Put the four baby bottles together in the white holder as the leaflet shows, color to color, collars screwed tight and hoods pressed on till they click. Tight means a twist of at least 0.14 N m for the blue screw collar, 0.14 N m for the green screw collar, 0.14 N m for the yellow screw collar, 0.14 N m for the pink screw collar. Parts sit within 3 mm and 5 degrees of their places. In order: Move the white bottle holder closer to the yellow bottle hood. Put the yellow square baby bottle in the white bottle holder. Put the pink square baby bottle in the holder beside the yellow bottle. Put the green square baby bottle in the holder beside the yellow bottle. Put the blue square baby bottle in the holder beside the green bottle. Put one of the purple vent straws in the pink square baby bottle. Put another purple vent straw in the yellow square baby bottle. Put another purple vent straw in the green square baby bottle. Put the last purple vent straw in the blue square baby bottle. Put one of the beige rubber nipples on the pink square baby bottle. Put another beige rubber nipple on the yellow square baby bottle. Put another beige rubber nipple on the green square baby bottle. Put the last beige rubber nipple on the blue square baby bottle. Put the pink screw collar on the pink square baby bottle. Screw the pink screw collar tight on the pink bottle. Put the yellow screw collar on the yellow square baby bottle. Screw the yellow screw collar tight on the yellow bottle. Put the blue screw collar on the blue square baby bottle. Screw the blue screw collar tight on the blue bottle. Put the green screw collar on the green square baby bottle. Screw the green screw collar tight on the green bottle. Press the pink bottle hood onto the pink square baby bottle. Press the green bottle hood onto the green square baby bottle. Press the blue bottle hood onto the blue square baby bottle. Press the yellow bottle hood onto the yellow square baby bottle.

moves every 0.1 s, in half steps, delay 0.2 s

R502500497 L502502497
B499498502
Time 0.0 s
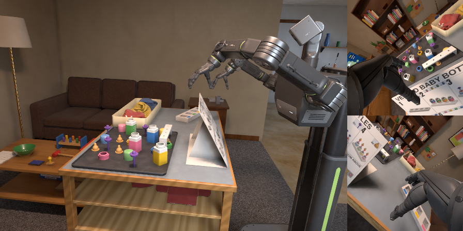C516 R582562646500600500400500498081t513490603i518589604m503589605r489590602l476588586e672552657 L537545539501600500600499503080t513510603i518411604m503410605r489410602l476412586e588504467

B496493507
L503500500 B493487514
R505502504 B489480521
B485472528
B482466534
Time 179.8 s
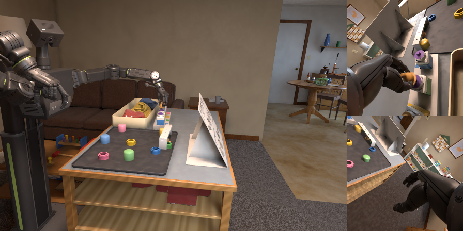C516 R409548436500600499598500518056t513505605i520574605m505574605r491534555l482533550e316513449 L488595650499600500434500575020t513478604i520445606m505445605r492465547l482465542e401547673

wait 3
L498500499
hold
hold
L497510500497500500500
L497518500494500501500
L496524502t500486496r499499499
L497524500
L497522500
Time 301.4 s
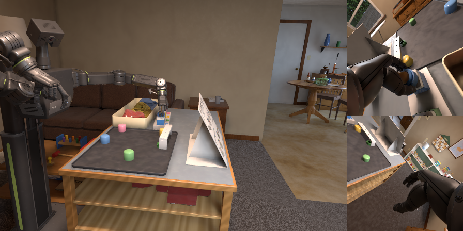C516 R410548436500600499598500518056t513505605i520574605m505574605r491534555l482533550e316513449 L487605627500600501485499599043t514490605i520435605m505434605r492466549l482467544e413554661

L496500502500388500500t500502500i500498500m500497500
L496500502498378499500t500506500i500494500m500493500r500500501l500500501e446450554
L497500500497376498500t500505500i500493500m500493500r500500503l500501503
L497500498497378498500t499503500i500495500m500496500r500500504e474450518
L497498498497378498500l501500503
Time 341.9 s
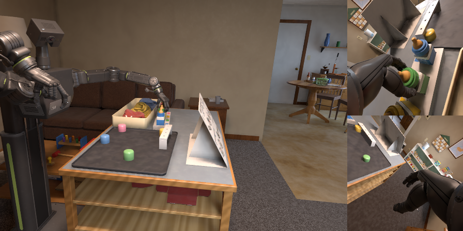C516 R409548436500600499598500518056t513505605i520574605m505574605r491534555l482533550e316513449 L488605651497600501411497546055t512497604i520429605m505429605r492465548l482466543e397549676

L497498498499374494500r500500502l500501504
L497498500501374496500r500500502l500500503
L500498500504372495500
L499498502502372497500r500500502l500500501
L498498499504378498500t500496500i500502500m500503500r500500503l501501502
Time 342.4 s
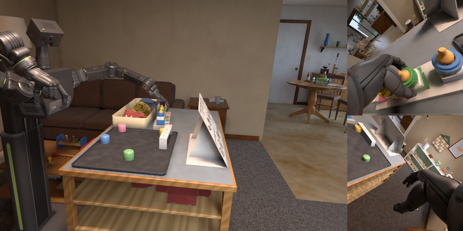C516 R409548436500600499598500518056t513505605i520574605m505574605r491534555l482533550e316513449 L487605651498600498405497468058t512496604i520426605m505426605r492466552l482467548e397544675

L498498499504412498500t500490500i500508500m500508500
L497500498503450500500t500487500i500511500m500512500
Lt500493500i500508500m500508500
Lt501493500i500501500m500502500r500500499l500500499
Lt502483497i499505499m500505498r500500497l500500498
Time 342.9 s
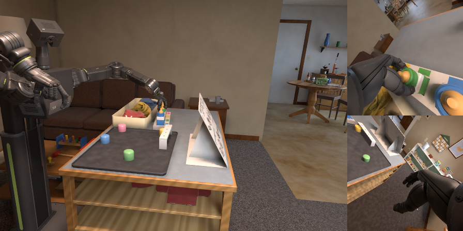C516 R410548436500600499598500518056t513505605i520574605m505574605r491534555l482533550e316513449 L487604651500600499445499417043t512489604i520433606m505433606r492466556l482467550e407543666

Lt503473494i499510498m500510497
Lt503475494r500500498l501500498
Lt503474494i499514498m500514496r500500498l501500498
Lr500500498
Lr500500498l500500498
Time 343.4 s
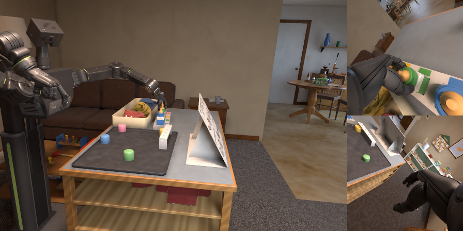C516 R409548436500600499598500518056t513505605i520574605m505574605r491534555l482533550e316513449 L487604651500600499446499416041t512486604i521432605m506433605r492466552l483467547e408543665

Li498514498r500500498l500500498
L499500502500522500500e490492510
L499500502500560500500r500500498l500499498
L497502500500596500500
L497502500500616500500
L497502500498626499500r499499499l500499499e443512552
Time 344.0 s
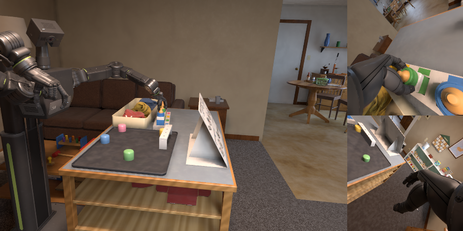C516 R409548436500600499598500518056t513505605i520574605m505574605r491534555l482533550e316513449 L487604651499600499431499427041t512487604i520433605m506434605r492466549l482467544e404542670

L498502499498628499500
L498502499497628498500
L500502500498626496500
L500502503498626496500r500499499
L499502502498628496500
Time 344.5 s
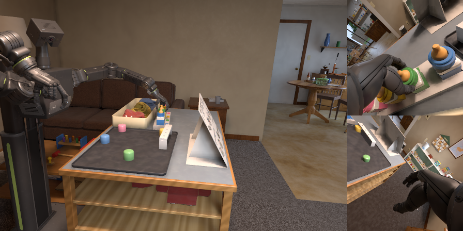C516 R409548436500600499598500518056t513505605i520574605m505574605r491534555l482533550e316513449 L487604650497600500400497499041t512487604i520433605m505434605r491465548l482465543e396545677

L499502502497628498500
L498502499496630499500
L497502498496606499500t501486498i499507499m500506499
L496502495496568499500t499500500i500500501m500501500
L495502496498510499500t500501500i500499500m500499500e506496495
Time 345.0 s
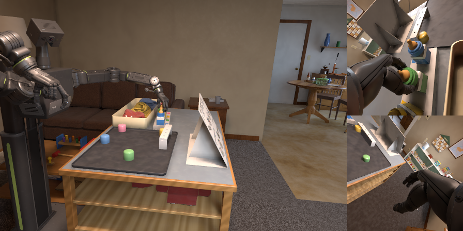C516 R409548436500600499598500518056t513505605i520574605m505574605r491534555l482533550e316513449 L488605651498600502445498583041t513487604i520433605m505434605r491464547l482465543e406554669

L496502499500450500500t500501500i500498500m500498500
L496502502500406500500t500501500i500498500m500498500
L496500502500382500500t501502500i500497500m500497500e429464559
L497500500500374497500t501507500i500494500m500493500r500500502l500500502
L500500497498374496500t500506500i500496500r500501503l500501503
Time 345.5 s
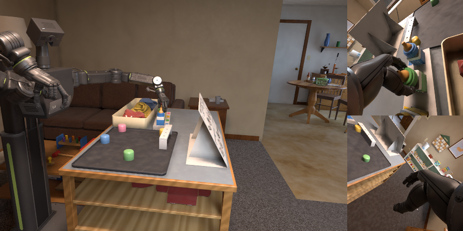C516 R409548436500600499598500518056t513505605i520574605m505574605r491534555l482533550e316513449 L487605651498600501440498580046t512490605i520431606m505431605r491464547l482465543e403552672

L498500496498374496500r500502504l501502503
L500498497498376496500t500501500m500501500r500501505l500501504
L500498500501374496500m500501500r500500503
L502498501502374494500r500499503l500500503
L502498501504372495500r500500502
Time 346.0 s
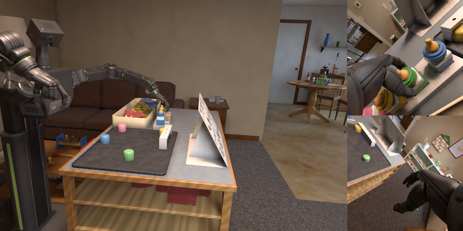C516 R409548436500600499598500518056t513505605i520574605m505574605r491534555l482533550e316513449 L487605651497600499400497503058t512496605i520426606m505425605r492466552l482467547e396545677

L500498500502372497500e567484436
L500498500502394497500t500495500i500504500m500506500
L498498499503432500500t500489500i500509500m500511500
L497498500503468500500t500489500i500510500m500512500
Lt500491500m500505500
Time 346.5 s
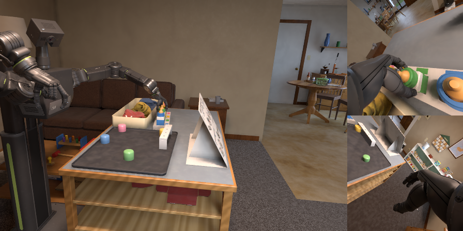C516 R409548436500600499598500518056t513505605i520574605m505574605r491534555l482533550e316513449 L487605651500600498434498425055t513495605i520427606m505427605r492466555l482467550e406542668

L497500500500518500500t501497499i499502499m500502499
L497502500500558500500t502486498i499506499m500506498r500500499l500500499e471498531
L500502500500596500500t502477495i499511498m499511497r500500497l501500498
L497502500500618500500t501474495i499513498m499512497
L497502500500626500500t501474494i499515497m500514496r500500498l501500498
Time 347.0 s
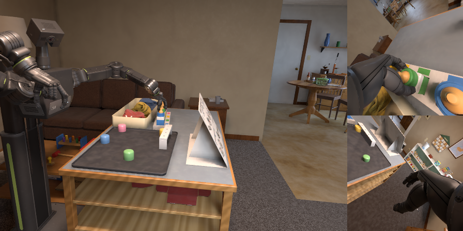C516 R409548436500600499598500518056t513505605i520574605m505574605r491534555l482533550e316513449 L487605651500600499437499423043t513489604i520434605m505434605r492466555l482467550e406542667

L497502500498628499500t501474494r500500498l501500498e454516540
L497502500498628499500r500500498
L499502502498628496500r500500498l500500498
L499502502498626496500
L499502502497626498500r500500498l500500498
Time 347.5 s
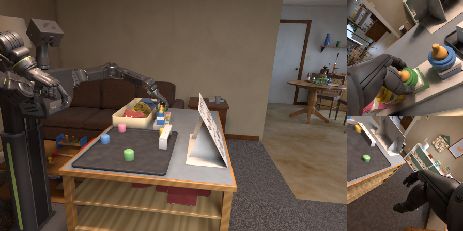C516 R409548436500600499598500518056t513505605i520574605m505574605r491534555l482533550e316513449 L487605650497600500400497499041t512488604i521434605m505434605r492466551l483467546e396545677

L499502502497628498500
L498500499496630499500
L497500498494608498500t501486498i499507499m500507499
L497500498497568498500t499500500i499500500m500501500r500500501l500500501
Re502498501 L497502498498508499500t500501500i500499500m500499500e508494493
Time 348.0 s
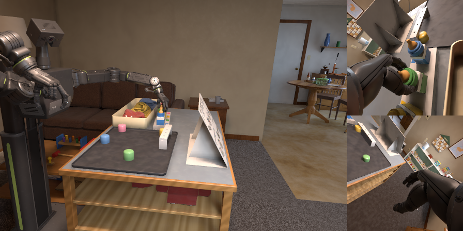C516 R409548436500600499598500518056t513505605i520574605m505574605r491534555l482533550e316513449 L487605651498600502445498583041t512488605i521434605m505434605r492466549l482467544e406554669

L497502500500448500500t500501500i500498500m500498500
L496502502500406500500t500501500i500498500m500498500
L496500502500384500500t500502500i500497500m500498500
L497500500500376497500t501506500i500493500m500492500r500500502l500500501e444458543
L500500497498374496500i500495500m500493500r500500503l500500503
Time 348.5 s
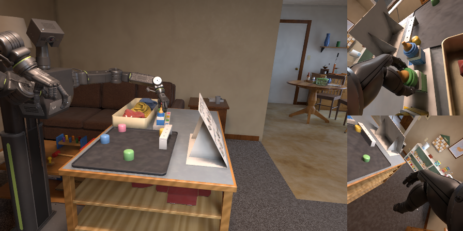C516 R409548436500600499598500518056t513505605i520574605m505574605r491534555l482533550e316513449 L487605651498600502433497575047t512491605i520431605m505431605r492466550l482467545e400551674

L498500496498374496500t500503500m500496500r500500503e483466509
L498498496498374496500m500501500r500499503l500500503
L501498498499374494500m500501500r500500502
L503496500502374494500r500500502
L502498501504372495500l500500501
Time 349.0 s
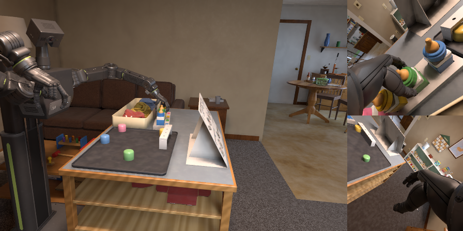C516 R409548436500600499598500518056t513505605i520574605m505574605r491534555l482533550e316513449 L487606651497600499400497503058t512496605i520426605m505425605r492466553l482467548e396545677

L500498500504372498500e566478434
L499498502504394498500t500495500i499506500m500506500
L499498502503432500500t500489500i499512500m500511500
Lt500489500i500512500m500512500
Lt500491500i500505500m500505500
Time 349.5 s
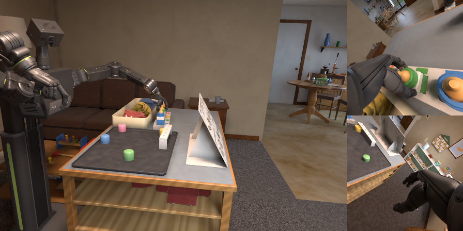C516 R409548436500600499598500518056t513505605i520574605m505574605r491534555l482533550e316513449 L487605651500600498434498425055t512495605i520427605m505427605r492466555l482467550e406542668

L497502500500496500500t501496499i500502499m500501499
Lt502486498i499506499m500506498r500500498l501500499
Lt503477495i499512498m499511496l501500498
Lt503475495i498513498m499512497r500500497
Lt503474494i498515497m500514496l501500498
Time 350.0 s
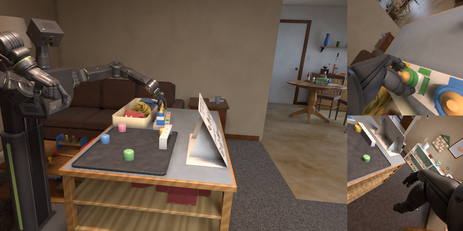C516 R409548436500600499598500518056t513505605i520574605m505574605r491534555l482533550e316513449 L487605651500600499446499416043t512490604i520434605m506434605r492466555l482467550e408542665

Lr500500498l500500498
L497500500500508500500m500513497r500500498l500500498
L497500500500540500500r500500498l500500498
L498500499500580500500e455498546
L497500500500610500500t502474494r500500498l500499498
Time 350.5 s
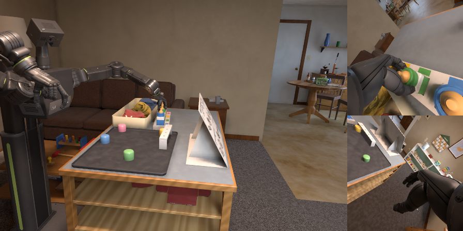C516 R409548436500600499598500518056t513505605i520574605m505574605r491534555l482533550e316513449 L487605651500600499444499417041t513489604i520435605m505435605r492466551l482467546e408542665

L497502500498622499500
L497502500498626499500
L498502499498628499500t501474494r499499499l500499499
L497502500500628497500
L497502500498628496500
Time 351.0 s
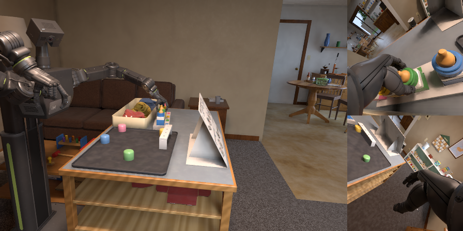C516 R409548436500600499598500518056t513505605i520574605m505574605r491534555l482533550e316513449 L487605651497600500401497490041t513488604i520434605m505435605r492466548l482466544e397545676

L499502502497626498500
L499502502497628498500r500499499
L498502499496628499500e566530444
L497502498496622499500t501480496i499512498m500510497
L495500496496588499500t500493500i500504500m500503500
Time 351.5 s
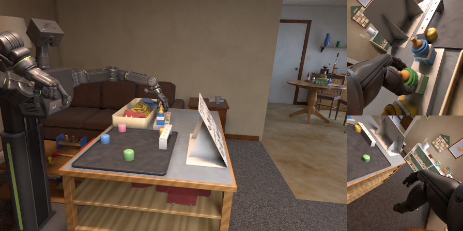C516 R409548436500600499598500518056t513505605i520574605m505574605r491534555l482533550e316513449 L487605651498600502424497565041t512488604i520434605m505435605r491465547l482465543e398550676

L495502496497542498500t500501500i500499500m500499500r500501501
L497502498500478500500t500501500i500498500
L497502500502426501500t500501500i500498500m500498500
L498500503500392500500t501501500i500498500m500498500e432468562
L497500500498378499500t501505500i500495500m500495500r500500501l500500501
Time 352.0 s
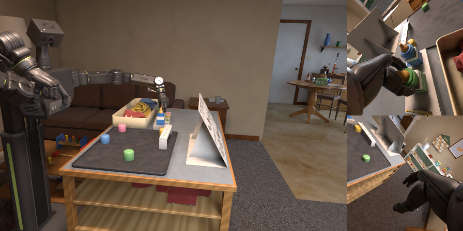C516 R409548436500600499598500518056t513505605i520574605m505574605r491534555l482533550e316513449 L487605651498600501447498585046t512491605i520432605m505433605r492466548l482465543e404553670

L498500499498374496500t501505500i500493500m500492500r500500503l501502502
L497500498498374496500t500504500i500496500m500494500l500501504
L498498496498374496500t500501500i500498500m500498500r500499504l500501503
L500498497499374494500r500500504
L501498498501372496500r500501504l500500501
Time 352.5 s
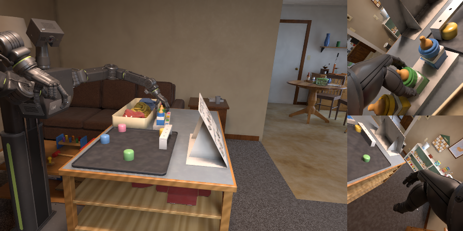C516 R409548436500600499598500518056t513505605i520574605m505574605r491534555l482533550e316513449 L487606651497600500402497521057t513496605i520426605m505425605r492466551l482467546e396547677

L502498501501372496500l500500501
L502498501502372497500l500500501
L500498503502378497500t500497500i500503500m501503500l501500502e567484433
L499500502504412498500t500492500i500509500m501508500
Lt500488500i500512500m500512500
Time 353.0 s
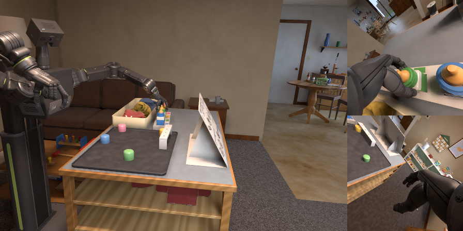C516 R409548436500600499598500518056t513505605i520574605m505574605r491534555l482533550e316513449 L487605651499600498429498430056t513495605i520427605m505427605r492467555l482467549e404543669

L497500500503480500500t500493500i500507500m500507500l500500501
L497500500502500501500t501494499i500502500m500502499r500500499
L497502500500540500500t502483498i499506499m500505498r500500498l500500498
L498502499500586500500t502474494i499511498m499510496r500500497e452502549
L498500499500618500500t502476495
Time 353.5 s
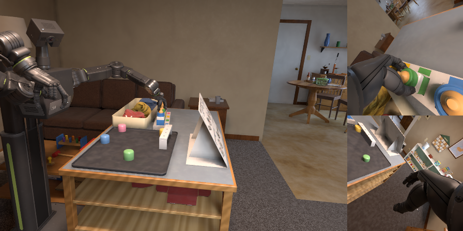C516 R409548436500600499598500518056t513505605i520574605m505574605r491534555l482533550e316513449 L487605651500600499444499417043t513490605i520434605m506433605r492467555l482467550e408542665

L497500500500632500500t501474494i499515498m500513497r500500498l501500498
L497500500498634499500i498516497r500500498
L499500502497632498500r500500498l500500498e463518532
L499500502498610496500
L500500503498584496500r500500498l500500498
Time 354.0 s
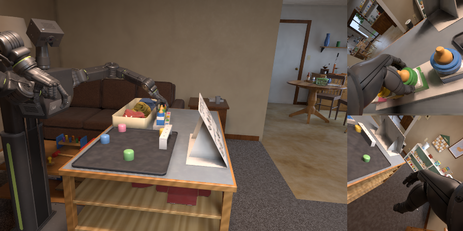C516 R409548436500600499598500518056t513505605i520574605m505574605r491534555l482533550e316513449 L487605650497600500401497486041t513487604i520433605m505434605r492467551l483467547e398544675

L499500502498562496500
L497500500498554499500
L498500499498552499500r500499498l500499499
L498500499498552499500
L498502499498550499500
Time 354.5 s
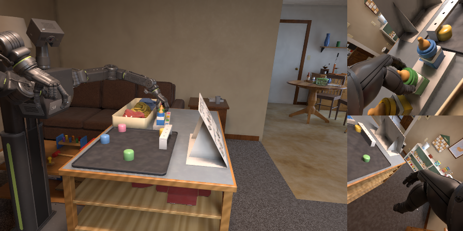C516 R409548436500600499598500518056t513505605i520574605m505574605r491534555l482533550e316513449 L487605651499600500409499541041t514488605i519434605m505434605r492467549l482467544e396548677

L497502498500550500500t498474493r500499499l500499499
L497502498500542500500
L497502498500532500500t496474493r499499500
L496502499500524500500
L497500500500500500500
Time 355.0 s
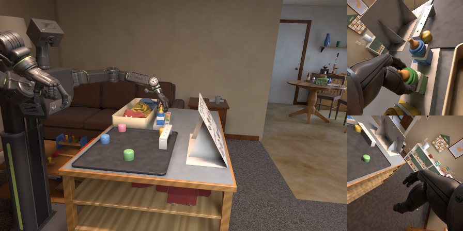C516 R409548436500600499598500518056t513505605i520574605m505574605r491534555l482533550e316513449 L488605651499600500427499568041t516488604i519434605m504435605r492465547l482465543e399551675

Lt493474493i500515497r500499499
hold
hold
hold
Lt495475494i500514498m501511497
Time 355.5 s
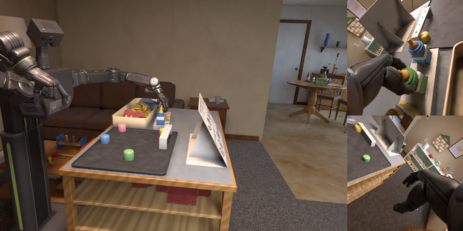C516 R409548436500600499598500518056t513505605i520574605m505574605r491534555l482533550e316513449 L488605651499600500428499569041t516488604i519434605m504435605r491464547l482465543e400552674

Lt496488498i500507499m501505499
Lt500501500i499500500m500500501
Li500499500m500499500
Lt500501500i500498500m500498500
Lt499501500i500498500
Lt499503500i500497500m500497500
Lt498508500i500492500m501491500r500502502l500500501
Lt498508500i501492500m501490500r500502505l500502504
Lt498505500i501495500m501493500r500501504l500501503
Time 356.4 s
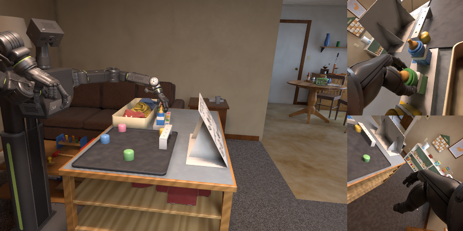C516 R409548436500600499598500518056t513505605i520574605m505574605r491534555l482533550e316513449 L487605651499600500428499570049t516492604i519429605m504431605r491464547l482465543e400552674

Lt498502500i501499500l501502503
Lr500499503l501501503
L498502499
L498490499r500500503
L498474499l500500501
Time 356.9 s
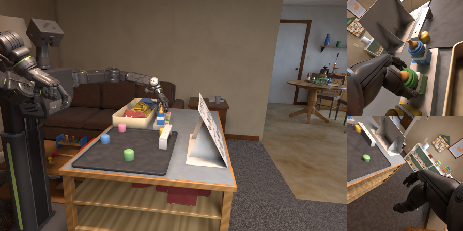C516 R409548436500600499598500518056t513505605i520574605m505574605r491534555l482533550e316513449 L488605651499600500428499570064t513499605i520423605m505422605r492466553l482468548e400552674

L488452493500502500500l500500501
L472438484500506500500r500500501
L449438468500516500500
L427450454500528500500
L411466442500538500500
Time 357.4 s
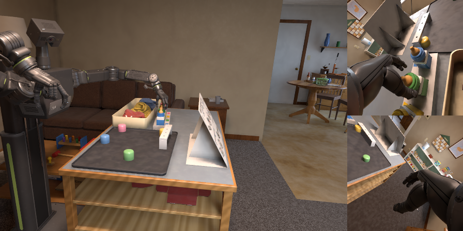C516 R409548436500600499598500518056t513505605i520574605m505574605r491534555l482533550e316513449 L485598649499600500430499571064t513499605i520423605m505422605r492466555l482468550e398550675

L400480433500544500500e456492527
L394490428499548502500
L387494423499548502500
L385496424499548502500
L385498424499548502500
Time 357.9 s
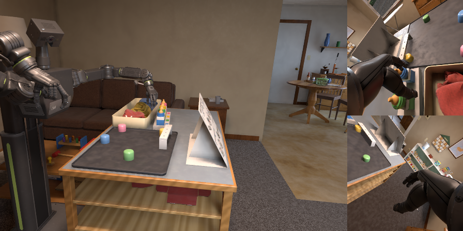C516 R409548436500600499598500518056t513505605i520574605m505574605r491534555l482533550e316513449 L467591636500600501452499588064t513499605i520423605m505422605r492466555l482467550e389548682

L388502429499548502500
L394508431499548502500
L400518436499548502500
L408528439498548503500
L417542447498540503500
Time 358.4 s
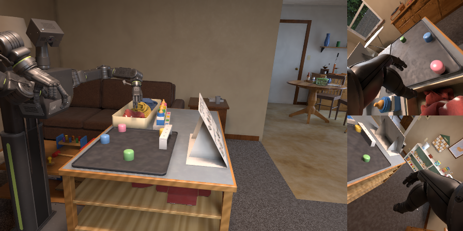C516 R409548436500600499598500518056t513505605i520574605m505574605r491534555l482533550e316513449 L444591621500600501483499599064t513499605i520423605m505422605r492466555l482467550e382549685

L428558452499528502500
L445570463499516502500e500508500
L462576474e504508498
L478568486
L489552494
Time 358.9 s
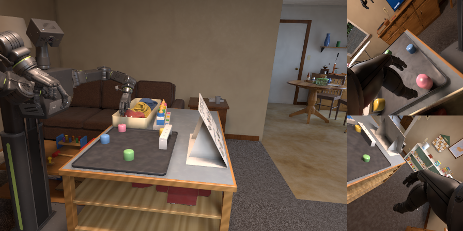C516 R409548436500600499598500518056t513505605i520574605m505574605r491534555l482533550e316513449 L429603610500600501506499600064t513499605i520423605m505422605r492466555l482467550e382552685

L494532498
L497518500
L497508500
hold
hold
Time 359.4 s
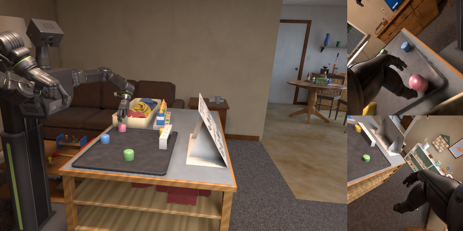C516 R409548436500600499598500518056t513505605i520574605m505574605r491534555l482533550e316513449 L428610609499600501507499600064t513499605i520423605m505422605r492466555l482467550e382553685

L497504500
L497514500
L497528500
L499538502498500499500
L499546502
L499548502
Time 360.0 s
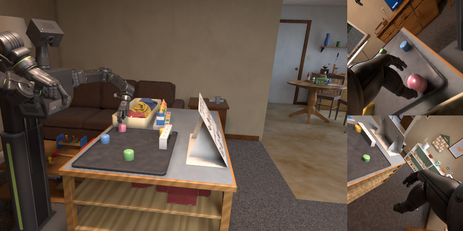C516 R409548436500600499598500518056t513505605i520574605m505574605r491534555l482533550e316513449 L428613609499600500507500600064t513499605i520423605m505422605r492466555l482467550e383554685

L499546502
L497538500
L497528500t500498500i500503500m500503500
L497518500t500492500i500508500m500508500
L497510500501500498500t500488500i500512500m500512500
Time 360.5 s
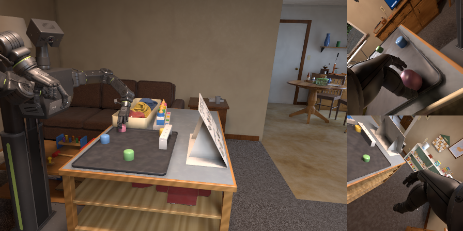C516 R409548436500600499598500518056t513505605i520574605m505574605r491534555l482533550e316513449 L428621609499600500507500600063t513499605i520423605m505422605r492466555l482467550e384556684

Lt500489500i500512500m500512500
Lt500490500i500505500m500505500
L499502502t500497500i500501500
Lt501488498i499505499m500505498r500500498l500499499
Lt501479496i499510498m500510497l501500498
Lt502476495i499512498m500512497r500500498l501500498
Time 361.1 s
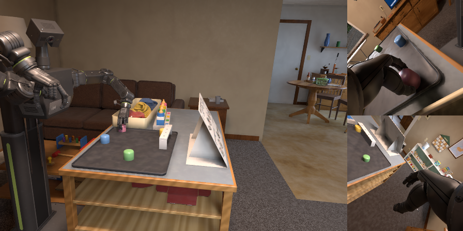C516 R409548436500600499598500518056t513505605i520574605m505574605r491534555l482533550e316513449 L427623609500600500507500600043t513489605i520434605m505433606r492466555l482467549e384556684

L497492500t501475495i499513498m500514497r500500498l501500498
L497474500r500500498l500500498
L500446503r500500498l500500498
L504414508t502474494r500500498l500500498
L513392520
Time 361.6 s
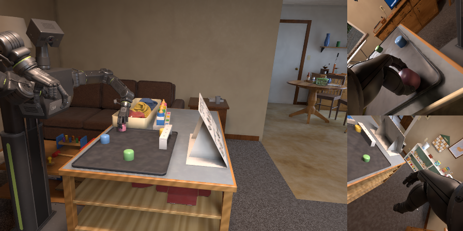C516 R409548436500600499598500518056t513505605i520574605m505574605r491534555l482533550e316513449 L427620609500600500506500600041t512489605i521436605m505435605r492466552l482467546e384556684

L520380533r500500498l500499498e480472507
L529386545e482472507
L534402551r500499498
L534424551499494502500
L531444549499482502500
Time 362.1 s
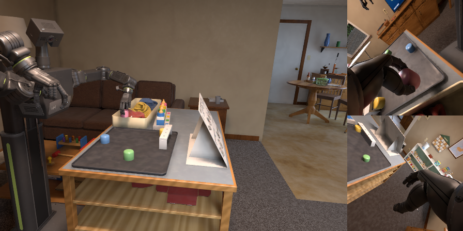C516 R409548436500600499598500518056t513505605i520574605m505574605r491534555l482533550e316513449 L432596616500600500506500600040t513488605i521436605m505434606r492466549l482466544e379551686

L529458548500470500500
L529466545500460500500t503475494r500499499l500499499
L530470546501454498500
L532476547500452500500
L533478548500452500500
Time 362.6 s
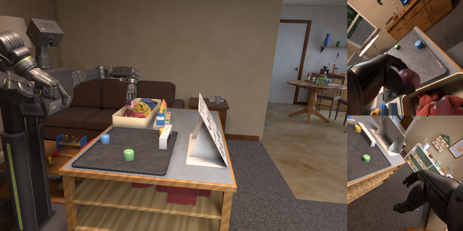C516 R409548436500600499598500518056t513505605i520574605m505574605r491534555l482533550e316513449 L438587625500600500489500599040t513488605i521436605m505434606r492464548l482466543e376550687

L535480550500452500500
L534482551501450498500
L534486554501450498500
L536488555501450498500
L539490558500452500500
